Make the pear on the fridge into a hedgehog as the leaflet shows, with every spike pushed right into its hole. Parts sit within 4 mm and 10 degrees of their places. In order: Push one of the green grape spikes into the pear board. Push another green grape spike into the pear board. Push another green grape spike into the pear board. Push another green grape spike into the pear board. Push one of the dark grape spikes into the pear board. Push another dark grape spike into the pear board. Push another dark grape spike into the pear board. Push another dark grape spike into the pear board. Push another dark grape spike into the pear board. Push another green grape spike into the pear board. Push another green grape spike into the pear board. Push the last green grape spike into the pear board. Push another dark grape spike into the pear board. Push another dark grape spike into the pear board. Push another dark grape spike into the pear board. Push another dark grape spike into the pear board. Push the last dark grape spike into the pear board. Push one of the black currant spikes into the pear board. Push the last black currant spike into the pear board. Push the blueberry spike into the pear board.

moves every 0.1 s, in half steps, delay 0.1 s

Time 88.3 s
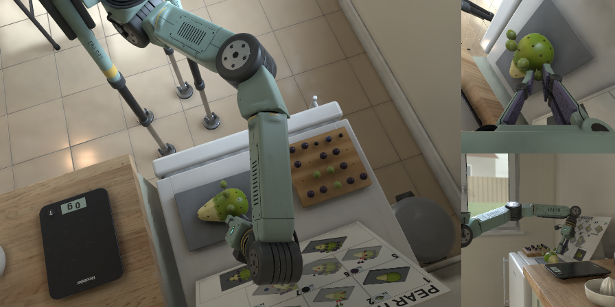C570 R492695277470588536585542469015e500639345

R500500500
R500500498
hold
hold
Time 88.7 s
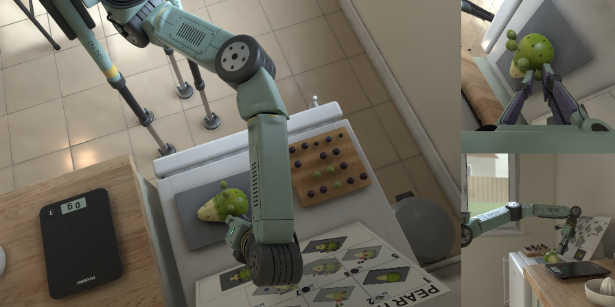C570 R492695277470588537585542469015e499639344

hold
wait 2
R502498498500500500514
R502498498500500500509
R500500500
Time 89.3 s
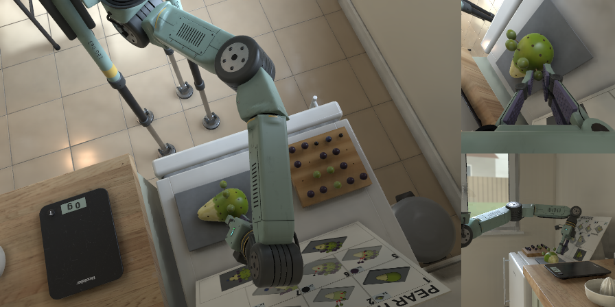C570 R492695277470588537585542469019e499639344

hold
R500498500
R502494498
R502492496
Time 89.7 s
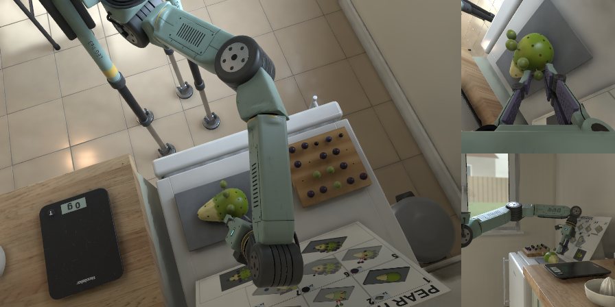C570 R492695277470588537585542469025e499639344

R502490496
R506486494
R508482492
R506486494
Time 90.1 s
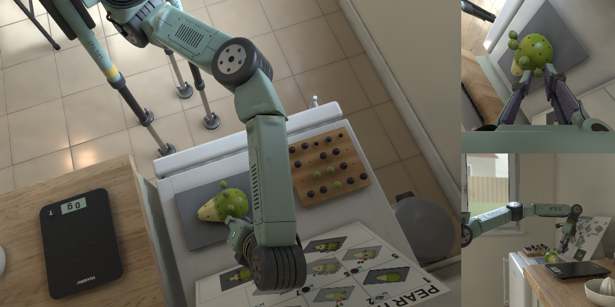C570 R493692276470588537585542469025e498639343

R502490496
R502494498
hold
R500500500
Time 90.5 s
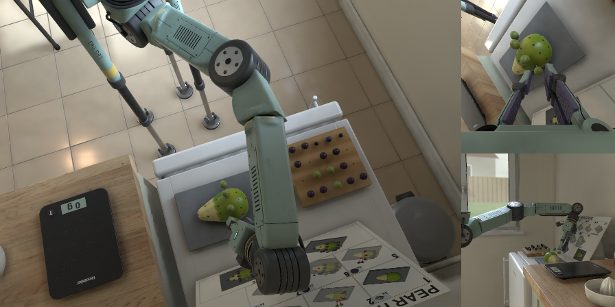C570 R494690275470588537585542469025e496638341

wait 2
R504494498496502500500
R510486498492502502500
R524480501486502503500
R540478508478502505500
